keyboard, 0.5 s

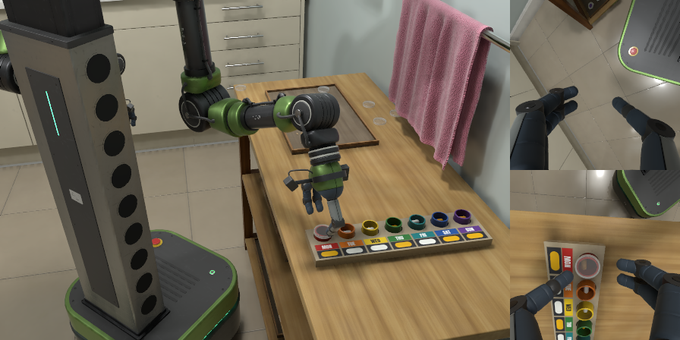R 123 669 804, -2 100 4, -32 -4 95, 58, tips 0 -38 136, 12 37 137, -12 37 137. L -459 795 1457, 15 94 31, -43 34 -84, 49, tips 0 34 146, 12 -33 147, -12 -33 147. Base. Camera 1482, -1 55 83, 100 3 0

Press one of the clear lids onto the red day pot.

R> a15 f4 w50 k2 z18 thumb 0 -10 9 index 0 9 9 middle 0 9 9
